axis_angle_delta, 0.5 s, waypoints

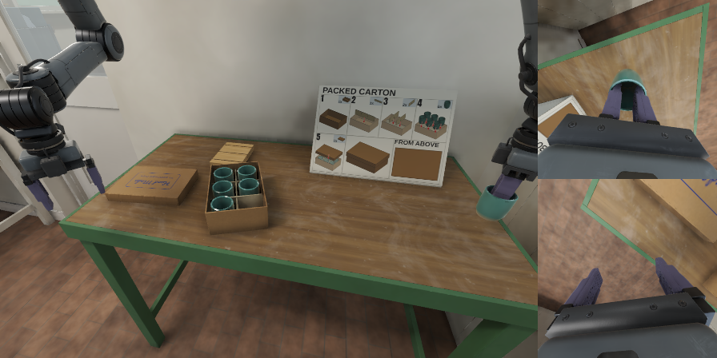R 227 -198 133, 0 0 -100, -73 69 0, 94. L 37 768 123, -1 1 -100, 88 -48 -1, 24. Base. Camera 578 353 484, -80 -18 -57, -21 98 -2

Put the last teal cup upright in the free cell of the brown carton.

right position: 0.1 0.0 0.1
left position: 1.1 -10.6 4.0; rotation: -0.07 0.01 1.00 9.9; gripper: 3.1
base: 0.0 0.0 0.0
